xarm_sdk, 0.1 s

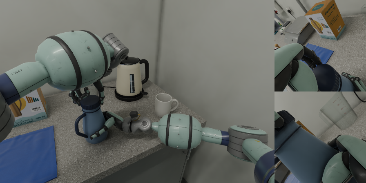R 593 -94 968, 9 98 -18, 100 -9 0, 85, tips 15 -8 124, 21 94 126, 4 89 127, -12 93 123. L 588 -109 1088, 0 0 -100, -52 -86 0, 60, tips 17 -8 125, 24 -83 126, 6 -83 125, -10 -43 55. Camera 128 -44 1385, 75 -42 -51, -49 -87 1
right.set_servo_cartesian([592.6, -94.1, 968.2, 179.3, -79.8, 85.7])
right.set_gripper_position(752)
right.move_thumb(15.2, -8.0, 123.6)
right.move_index(20.8, 94.4, 125.6)
right.move_middle(4.3, 89.5, 126.7)
right.move_ring(-12.2, 93.1, 123.0)
left.set_servo_cartesian([587.9, -108.6, 1088.3, -179.8, 0.0, -31.0])
left.set_gripper_position(531)
left.move_thumb(16.8, -8.2, 124.6)
left.move_index(23.5, -83.5, 125.5)
left.move_middle(6.2, -82.7, 125.3)
left.move_ring(-10.1, -43.1, 55.5)

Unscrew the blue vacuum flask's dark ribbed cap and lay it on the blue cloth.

right.set_servo_cartesian([592.9, -94.0, 967.8, 181.0, -79.7, 83.9])
right.set_gripper_position(622)
right.move_thumb(15.4, 23.1, 126.7)
right.move_index(19.9, 83.3, 127.3)
right.move_middle(4.8, 67.7, 123.0)
right.move_ring(-12.4, 87.8, 122.8)
left.set_servo_cartesian([588.0, -107.1, 1104.5, -179.9, 0.1, -31.1])
left.set_gripper_position(399)
left.move_thumb(18.5, -41.2, 118.6)
left.move_index(21.8, -66.4, 123.5)
left.move_middle(6.1, -65.2, 121.2)
left.move_ring(-10.0, -42.7, 55.8)
